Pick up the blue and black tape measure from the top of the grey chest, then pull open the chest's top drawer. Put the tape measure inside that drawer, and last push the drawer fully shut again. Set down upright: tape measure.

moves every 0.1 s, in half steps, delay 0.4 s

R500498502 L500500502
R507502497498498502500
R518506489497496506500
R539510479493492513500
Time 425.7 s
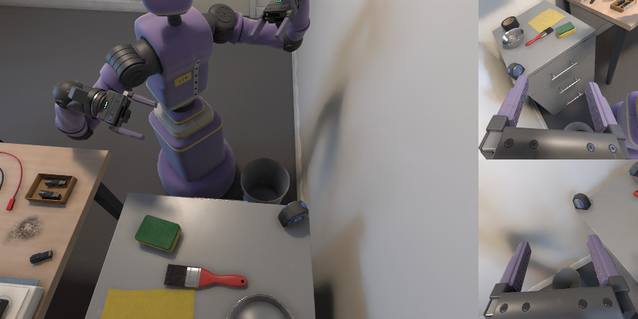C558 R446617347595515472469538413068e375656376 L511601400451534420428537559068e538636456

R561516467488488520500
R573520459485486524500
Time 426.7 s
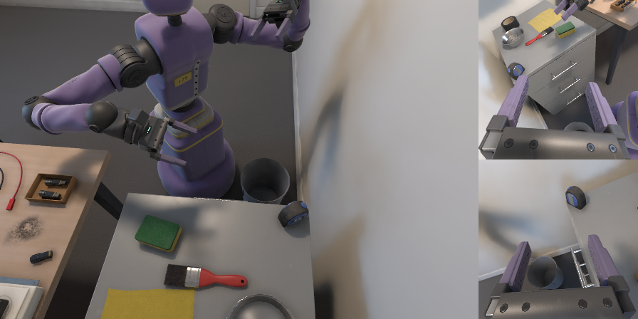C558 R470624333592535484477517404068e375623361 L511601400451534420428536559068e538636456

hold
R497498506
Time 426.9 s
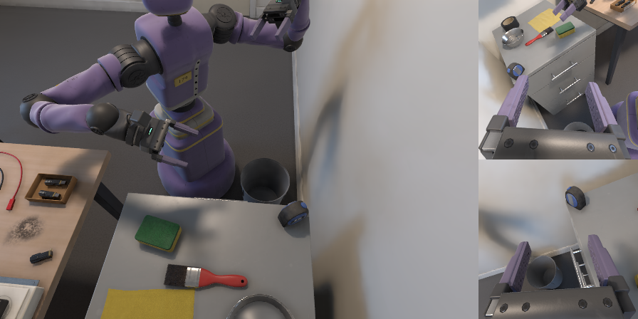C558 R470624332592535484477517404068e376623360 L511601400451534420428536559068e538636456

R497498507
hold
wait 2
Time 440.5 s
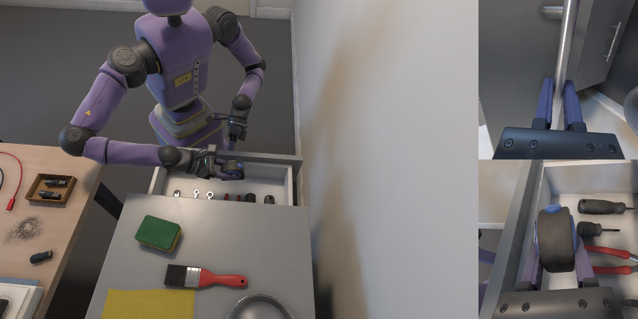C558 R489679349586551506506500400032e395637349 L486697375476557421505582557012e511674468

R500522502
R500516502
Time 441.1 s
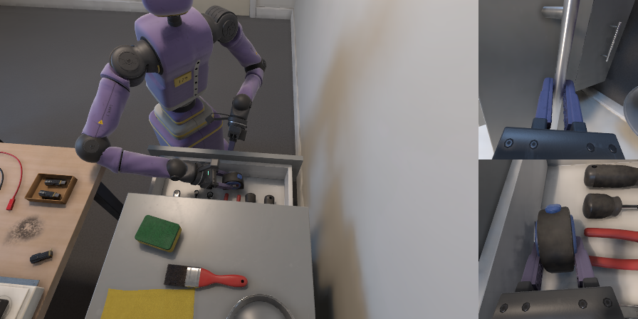C558 R489698350586551506507500400032e399647351 L486697375476557421505582557012e511674468

R499504504500500500514
hold
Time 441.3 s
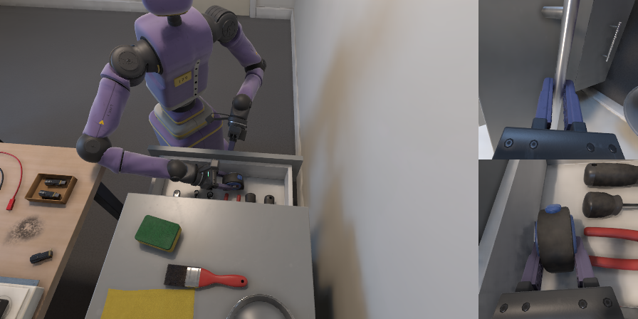C558 R489698350586551505506500400032e399647351 L486697375476557421505582557012e511674467

hold
R502500502498500500500
R500496502
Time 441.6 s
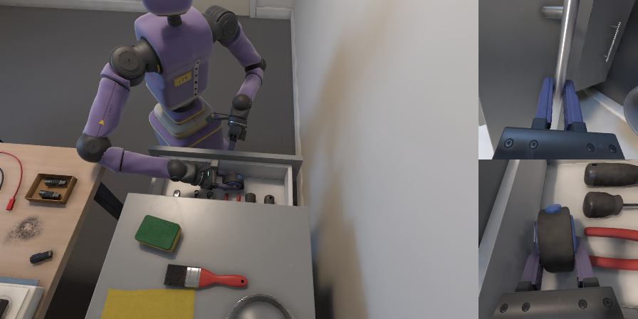C558 R489698351586551506506500400032e399647351 L486697375476557421505582557012e511674467

R498484502
R496466501
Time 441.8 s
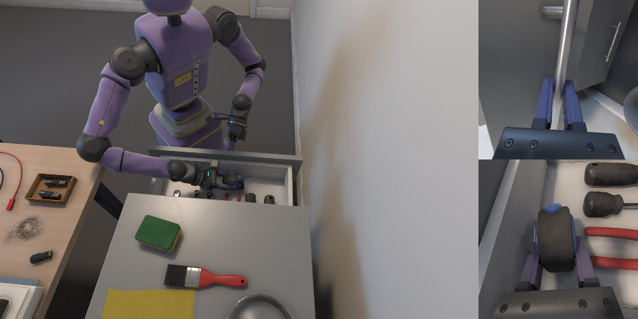C558 R489698351586551506507500400040e399647351 L486697375476557421505582557012e511674467

R491440502
R488416500e479448492
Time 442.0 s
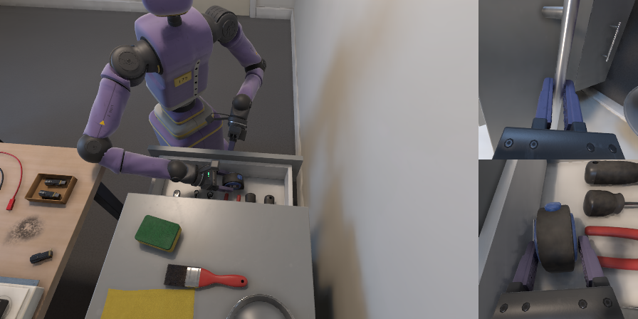C558 R489698351586551506507500400046e399647351 L486697375476557421505582557012e511674468

R487406495e479438492
R483404491e476440497
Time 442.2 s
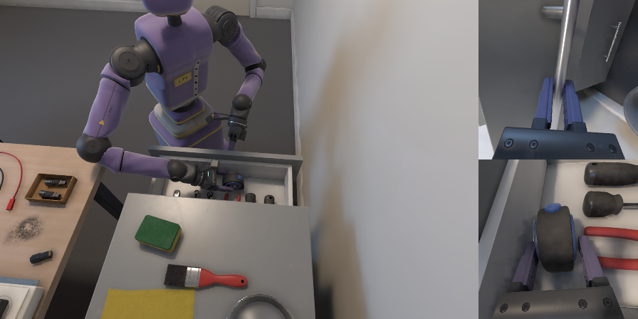C558 R489697350586551505507500400046e399646351 L486697375476557421505582557012e511674468

R481404484
R478406477500500500500
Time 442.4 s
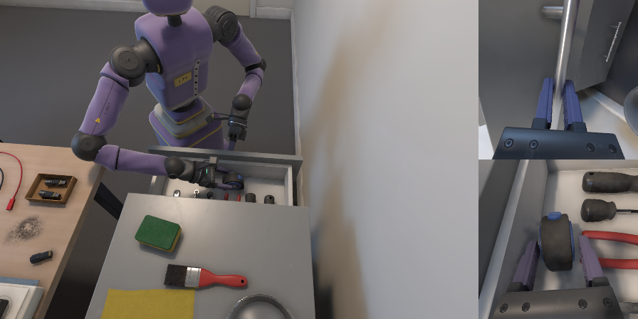C558 R488691350586551505506500400046e396643351 L486697375476557421505582557012e511674468

R475410471
R476418469
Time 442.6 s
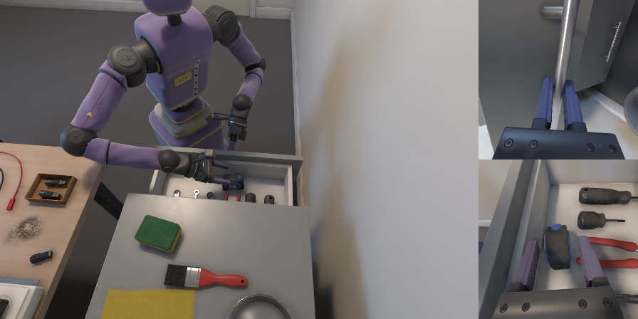C558 R486678349586551505506499400046e392633350 L486697375476556421505582557012e511674467

R480438476
R489462486
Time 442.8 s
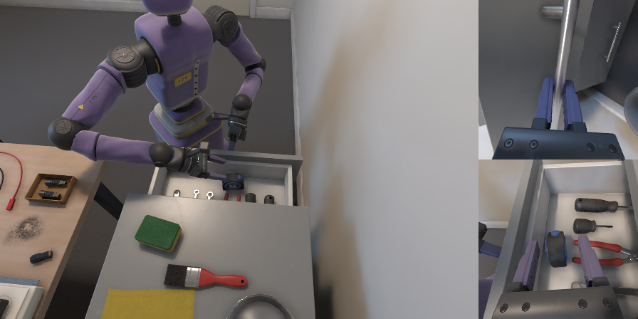C558 R484670347586551505506500400046e390630351 L486697375476556421505582557012e511674467

R495480495
R498492500
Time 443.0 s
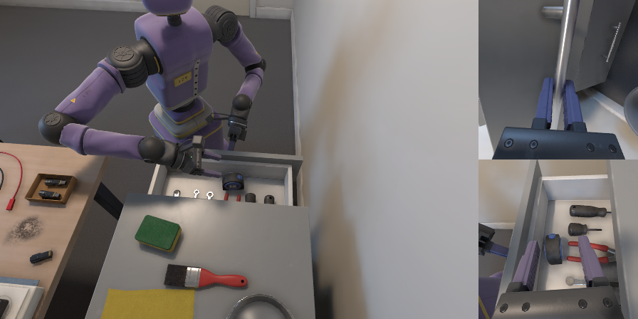C558 R481658342586551505506499400046e385626353 L486697375475556421505582557012e511674468

hold
hold
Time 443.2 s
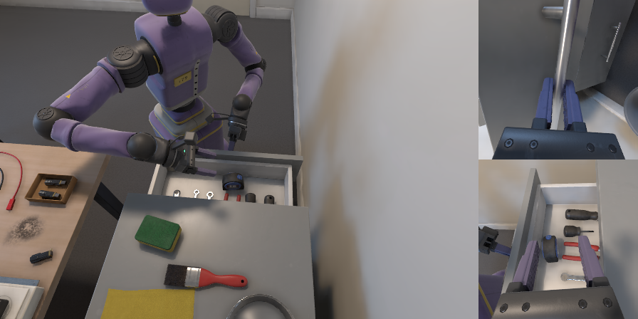C558 R479653340586551505506500400046e384625353 L486697375475556421505582557012e511674468

L498502491
L496502477
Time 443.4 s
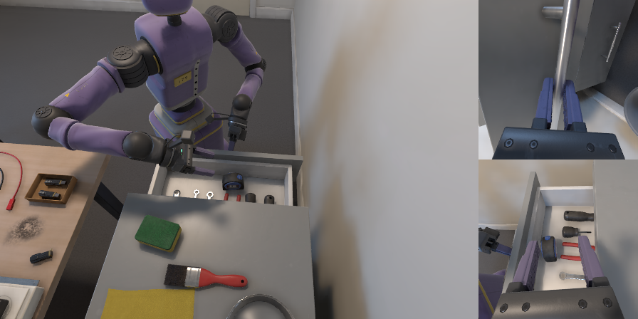C558 R478651339586551505506500400046e384625354 L486697375476556421505582557012e511674468

L494502450
R500500500 L492504427
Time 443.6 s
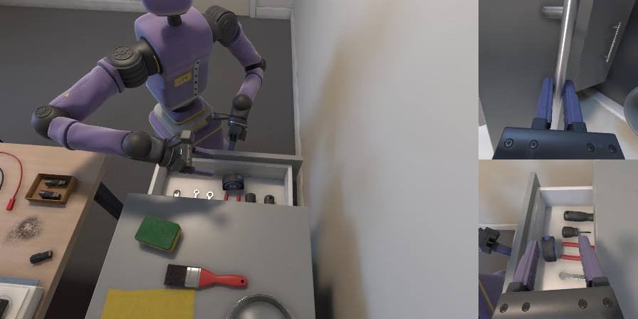C558 R478651339586551505506500400046e384625354 L486697375476556421505582557012e511674468

L493502413
L492502407
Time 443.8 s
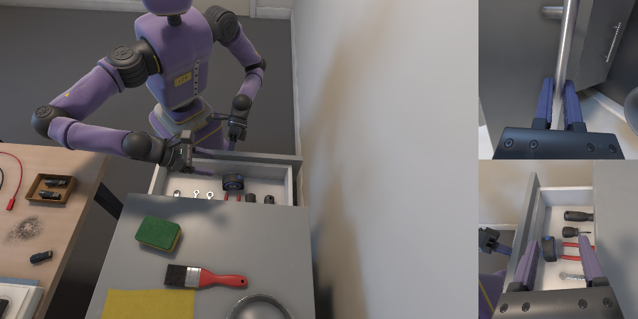C558 R478651340586551505506499400046e384625354 L486697375476557421505582557012e511674467

L492502405
L491500409
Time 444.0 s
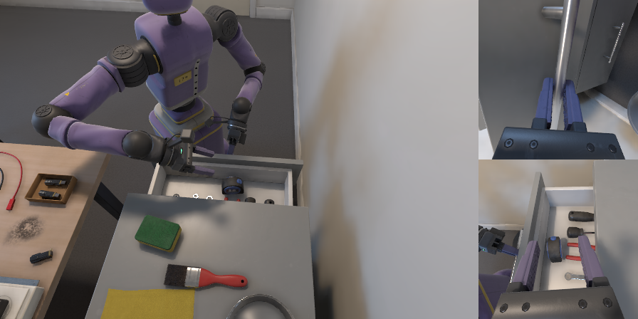C558 R479651340586551505506499400046e384625354 L486697370476557421505582557011e510676461

L493500423
L495498440
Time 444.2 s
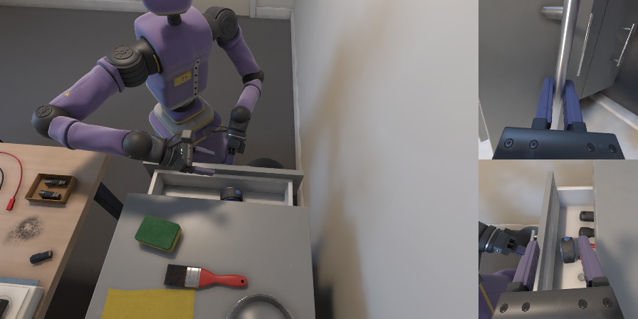C558 R479651339586551505506499400046e384625354 L484697356475557422505582558012e507676445

L497498463
L500498480
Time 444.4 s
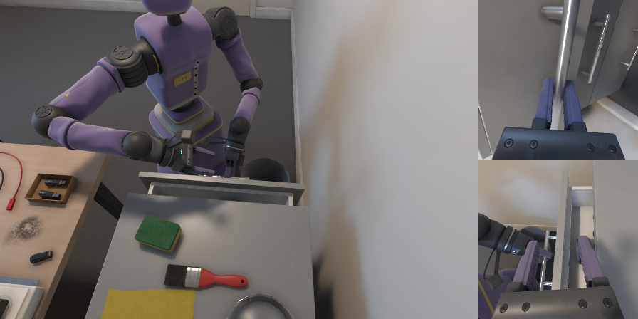C558 R479651339586551505506499400046e384625354 L484697347475557421505582557011e506675440

L500498488
L500498490
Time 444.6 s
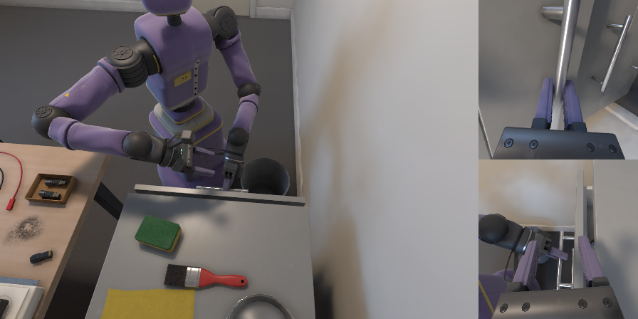C558 R479651339586551505506500400046e384625354 L483697337475557421505582557011e504673430

hold
R500498502
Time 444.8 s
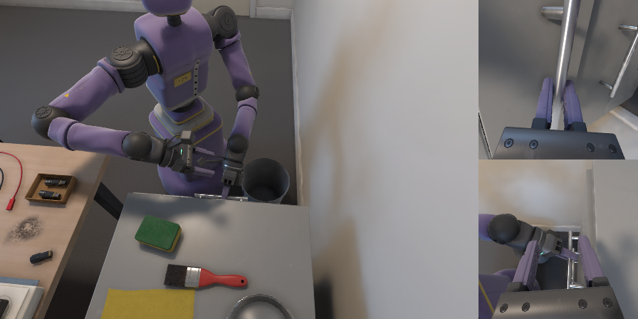C558 R478651339586551505506500400046e384625354 L482697332475557422505582558012e502671425

hold
hold
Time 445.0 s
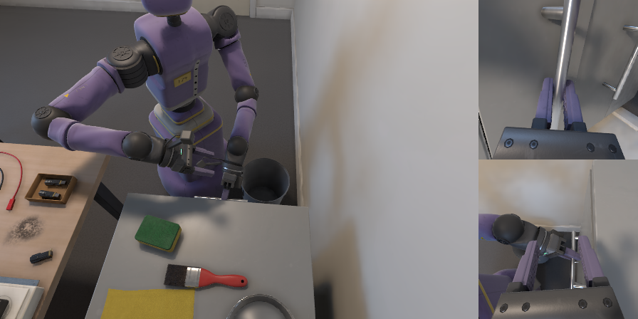C558 R478651339586551505506500400046e384625354 L482697329475557422505582558012e501669423

L500498500500500498519
hold
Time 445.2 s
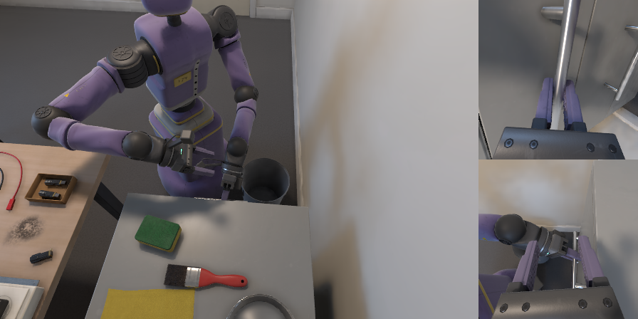C558 R478651339586551505506500400046e384625354 L482697329475557422505582558012e501669423

hold
hold
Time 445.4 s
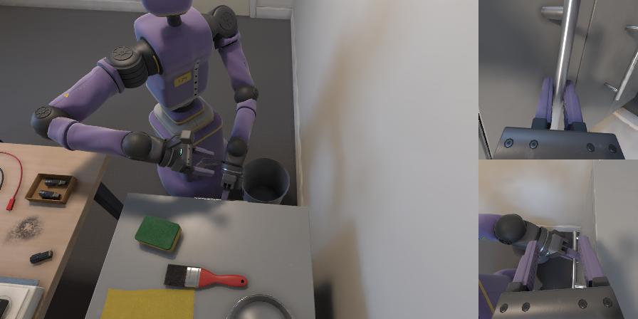C558 R478651339586551505506500400046e384625354 L482697329475557422505582558012e501669423

hold
L499496504
L501496506
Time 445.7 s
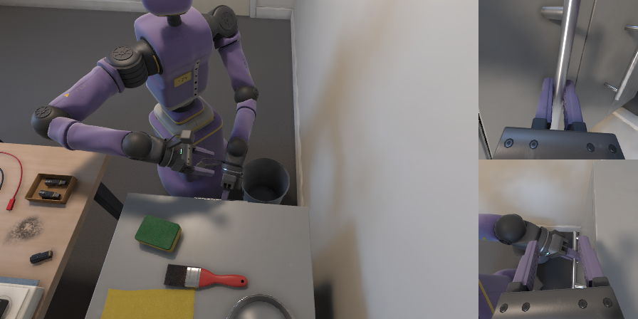C558 R478651339586551505506500400046e384625354 L482697329475557422505581558020e501669422

L504490513
L508482524498500500504
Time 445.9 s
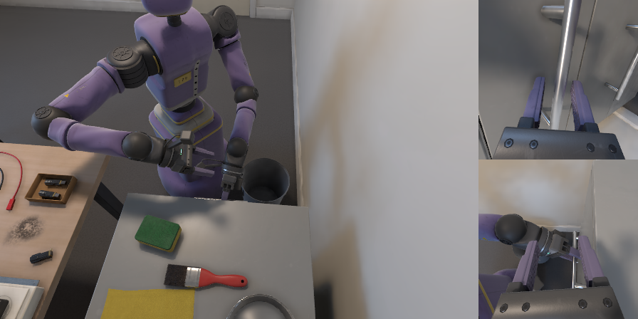C558 R478651339586551505506500400046e384625354 L482697329476557422506581558031e501669422

L510472541
L514462554500500500528
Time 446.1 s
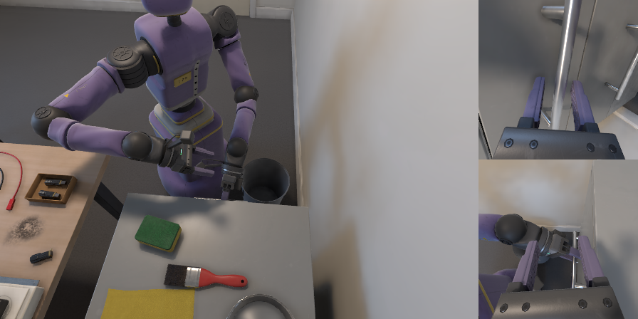C558 R478651339586551505506500400046e384625354 L482697329476557422506581558031e501669422

L519456561
L519456561500500500519
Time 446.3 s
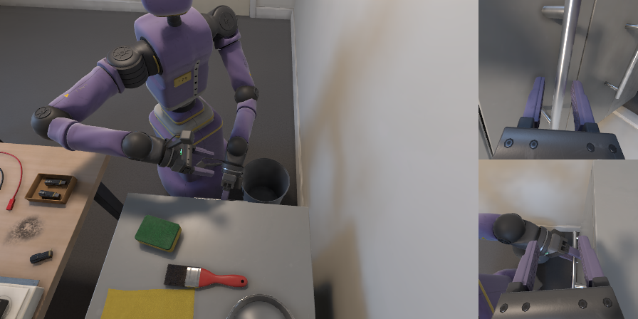C558 R478651339586551505506500400046e384625354 L482696330476557422506581558031e502669423

L513466547
L506480530
